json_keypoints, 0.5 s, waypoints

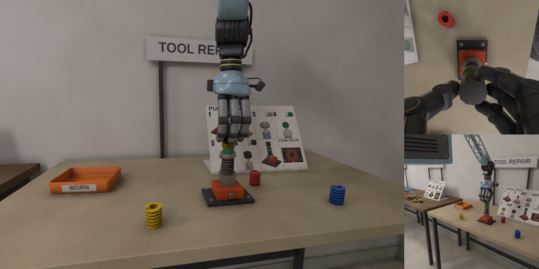R 693 361 1018, 0 0 -100, -97 -25 0, 38, tips 0 -29 175, 30 17 175, 0 32 179, -30 17 175. Camera 89 371 1124, 98 11 -18, 11 -99 1
{"arm": {"points": [693.2, 361.5, 1137.9, 721.0, 368.2, 1017.8, 665.3, 353.7, 1017.9], "thumb": [0.0, -29.3, 175.5], "index": [30.3, 16.9, 175.4], "middle": [0.0, 31.6, 178.6], "ring": [-30.3, 16.9, 175.4]}}

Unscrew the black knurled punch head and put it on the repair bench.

{"arm": {"points": [690.3, 360.2, 1138.1, 710.2, 368.9, 1018.2, 671.3, 351.5, 1018.1], "thumb": [0.0, -2.1, 164.9], "index": [30.3, 11.7, 173.0], "middle": [0.0, 8.5, 171.6], "ring": [-30.3, 11.7, 172.9]}}
